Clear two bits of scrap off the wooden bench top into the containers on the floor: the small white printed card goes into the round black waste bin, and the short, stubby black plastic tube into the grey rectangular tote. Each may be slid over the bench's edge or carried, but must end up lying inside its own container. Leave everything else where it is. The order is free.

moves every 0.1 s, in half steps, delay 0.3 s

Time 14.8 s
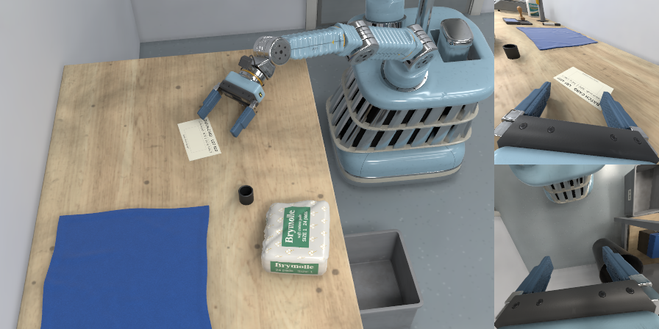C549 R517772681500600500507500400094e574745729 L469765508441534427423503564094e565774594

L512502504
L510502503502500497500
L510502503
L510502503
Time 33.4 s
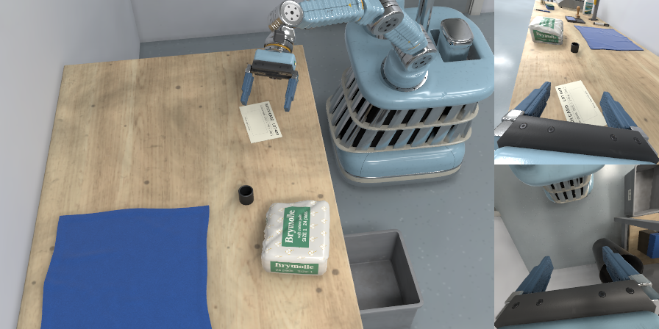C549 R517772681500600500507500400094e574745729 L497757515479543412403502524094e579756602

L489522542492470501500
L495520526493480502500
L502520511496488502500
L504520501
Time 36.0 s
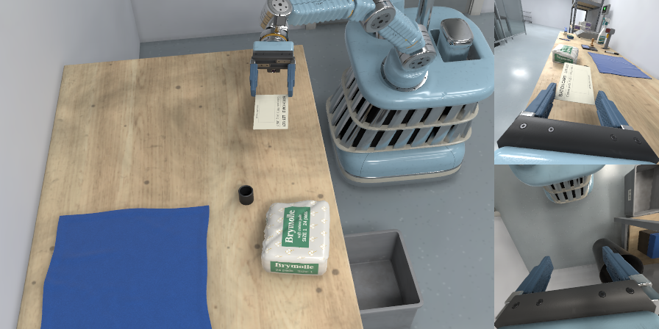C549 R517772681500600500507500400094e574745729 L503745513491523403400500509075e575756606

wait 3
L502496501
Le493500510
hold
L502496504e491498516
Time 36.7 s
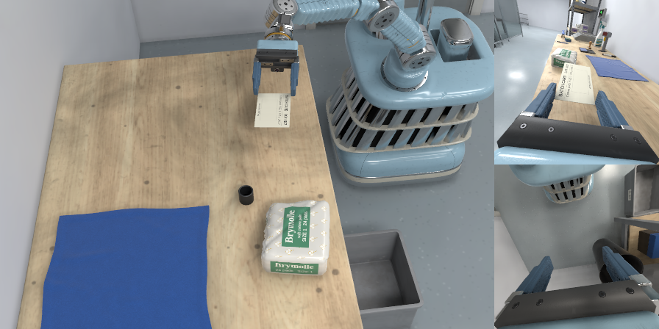C549 R517772681500600500507500400094e574745729 L504744512490523403400500510075e576756606

L503498502501496516500e490500513
L502496504504492538500
L503496502507484568500
L502494501510478594500
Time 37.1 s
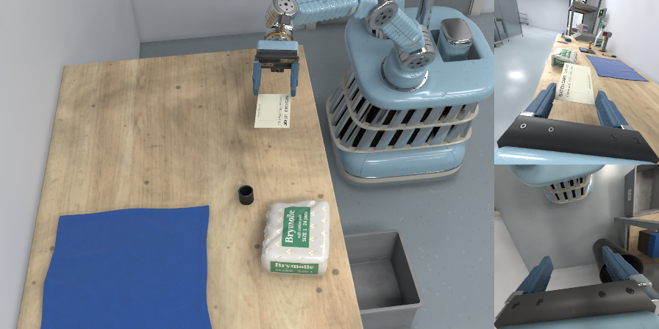C549 R517772681500600500507500400094e574745729 L504744512490522403400499510075e575755608

L500496503511474610500
L503496502511474613500
L503496502511474613500
L503496502511474613500
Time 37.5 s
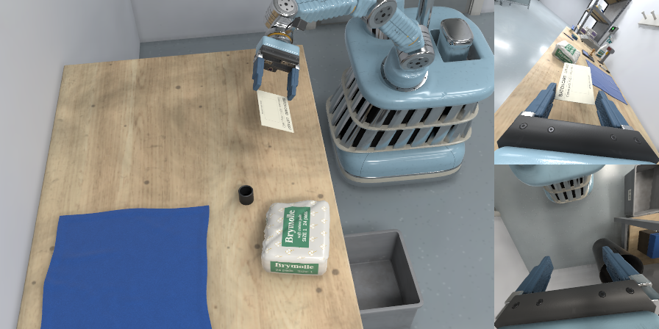C549 R517772681500600500507500400094e574745729 L504744512490523403414450497075e575755609

L500496503513474614500
L503496502513474614500
L503496502512472616500
L503496502510472614500
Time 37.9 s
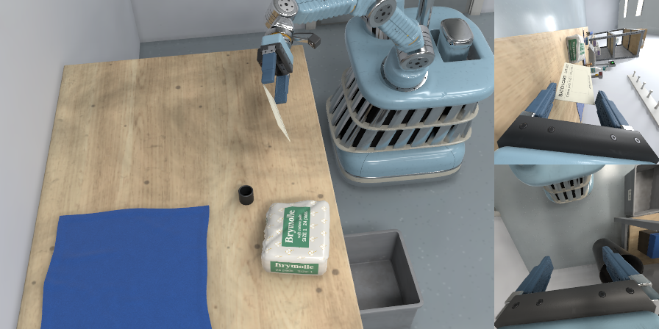C549 R517772681500600500507500400094e574745729 L504744512490523403486403479075e574755610

L500496503511474613500
L503496502513474614500
L503494502513474614500
L502494504512474616500
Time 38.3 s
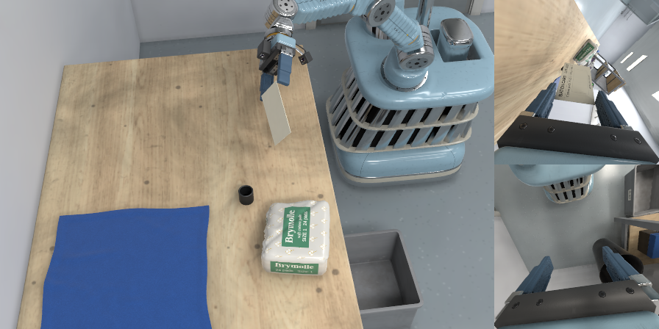C549 R517772681500600500507500400094e574745729 L504744512490522403563426477075e574755610

L500496503512474616500
L502496501510474614500
L502496501511472613500
L502496504511474613500
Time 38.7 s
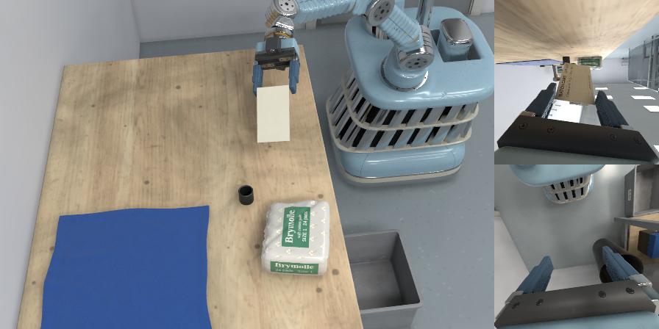C549 R517772681500600500507500400094e574745729 L504744512490523403599496489075e573755611

L502496504510476602500
L503496502509482586500
L508496489507492558500
L517496470507502535500
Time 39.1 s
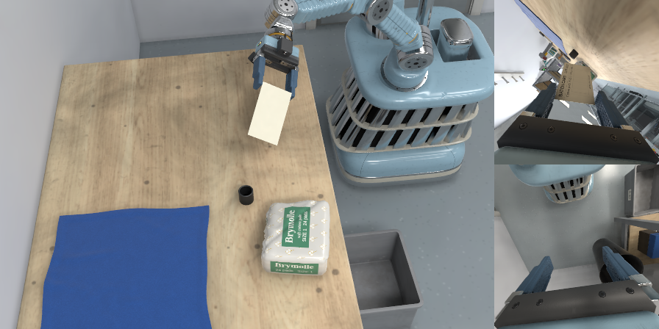C549 R517772681500600500507500400094e574745729 L504744512490523403580560506075e573755612

L528496446507510525500
L533498428508516526500
L535500419511520528500
L533502418510520530500
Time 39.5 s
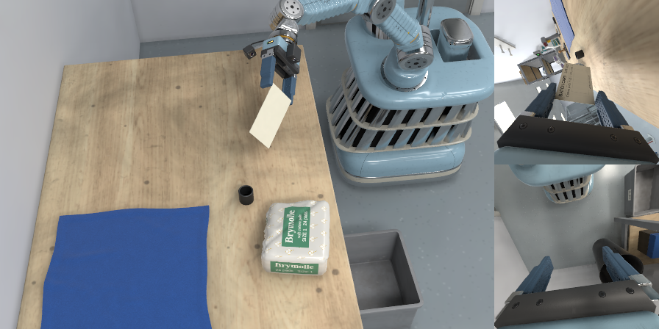C549 R517772681500600500507500400094e574745729 L505744508486524404552584513075e574754611

L528504419509520532500
L523506418507520530500
L519510417507520530500
L513514418507518530500
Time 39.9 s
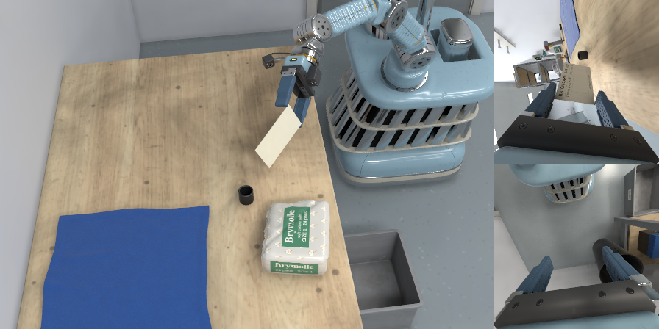C549 R517772681500600500507500400094e574745729 L512746491469526408536592514075e581755602

L511512431505516526500
L514512448503512520500
L513506472500506513500
L507500490
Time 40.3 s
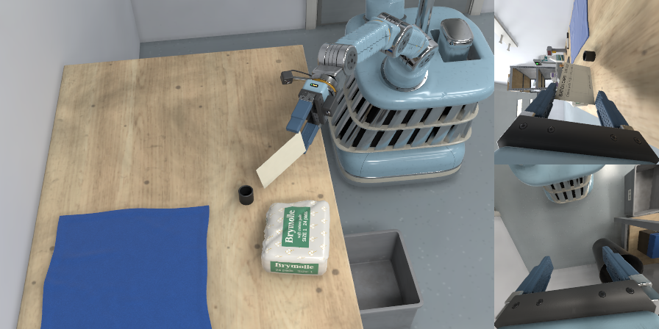C549 R517772681500600500507500400094e574745729 L514749475453524415518597517075e583765588

hold
hold
L503498502
hold
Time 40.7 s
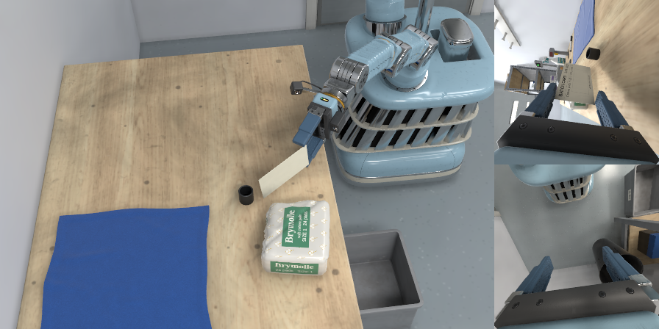C549 R517772681500600500508500400094e574745729 L516751469448521417511598517075e582775579

hold
hold
hold
L491502496494500505500
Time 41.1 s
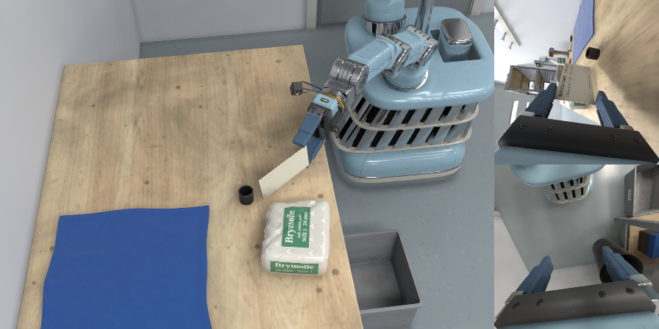C549 R517772681500600500507500400094e574745729 L516751469448521417511598517075e583775579

L482510491488498509500
L474514491486498509500
L475512494487500508500
L473510500491502506500
L475506507495502504500
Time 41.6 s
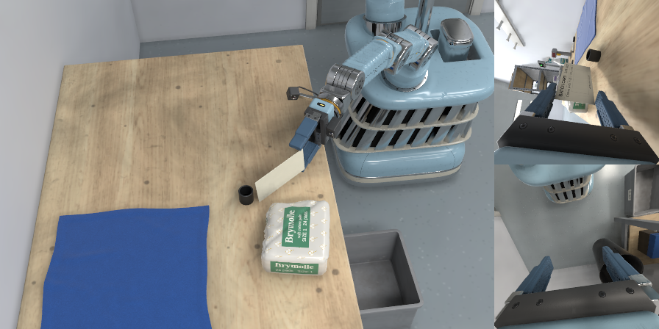C549 R517772681500600500507500400094e574745729 L513753467448513416507599511075e583773581

L479498512496506502500
L484496515499512502500
L485496517500514500500
L487494520501514498500
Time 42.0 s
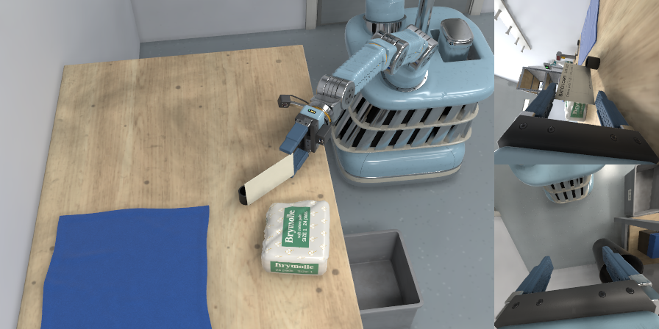C549 R517772681500600500507500400094e574745729 L508755467447508416505600507075e581774581

L491494516501510498500
hold
hold
hold
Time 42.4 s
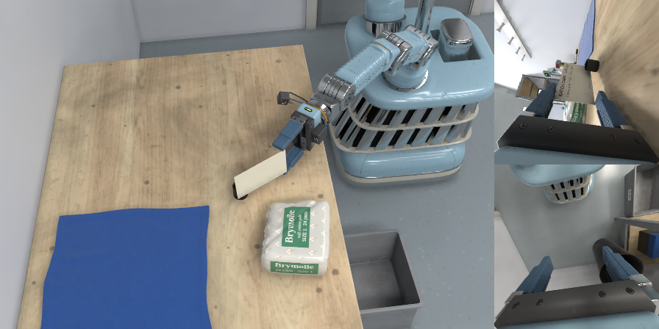C549 R517772681500600500507500400094e574745729 L504755470440509421506600507075e583773580

hold
L492496514500508500500
L481496529500518500500
L474494543503526500500
L468492553504530498500
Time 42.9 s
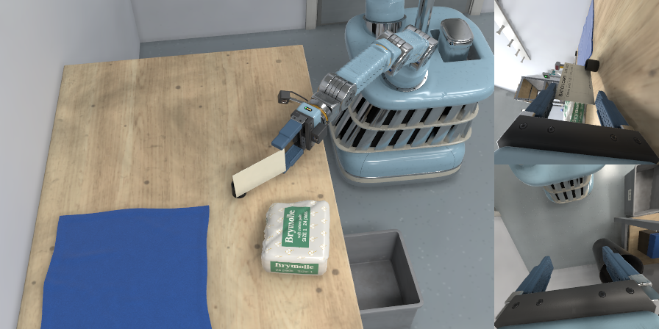C549 R517772681500600500507500400094e574745729 L504755471438509422506600507075e584773580

L467492558504530495500
L470490560504530495500
L475490561504528495500e518498493
L480490560504528495500
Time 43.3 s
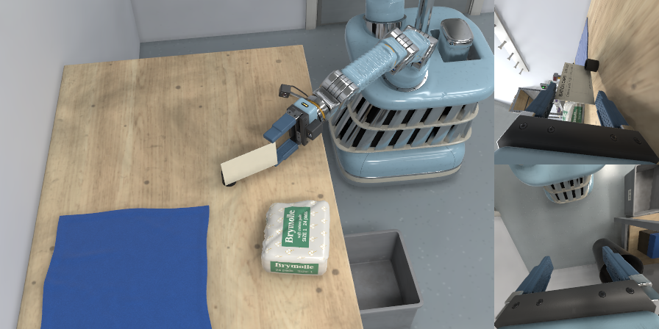C549 R517772681500600500507500400094e574745729 L499755478428511432507599508075e587772579

L485492561503526492500
L487492565503526492500
L490490567503526492500
L494490565505526494500
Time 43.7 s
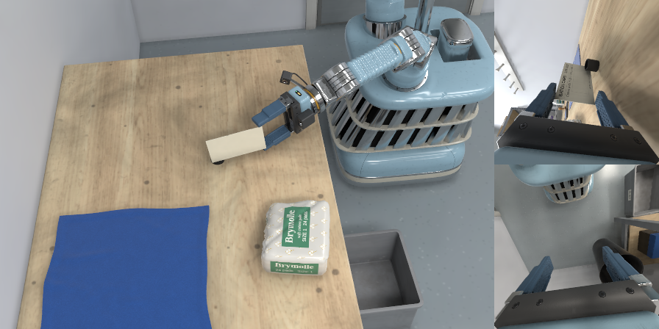C549 R517772681500600500507500400094e574745729 L493753491415515449513599508075e592770579

L497492565503526492500
L499490566503526492500
L503490567503526492500
L506492566503528492500
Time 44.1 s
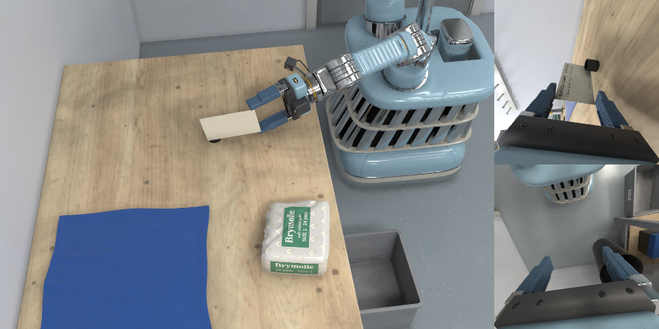C549 R517772681500600500507500400094e574745729 L491753502409520463519598508075e595767580

L509492566500526493500
L512490564500522493500
L515492563501518496500
L518494560502514497500
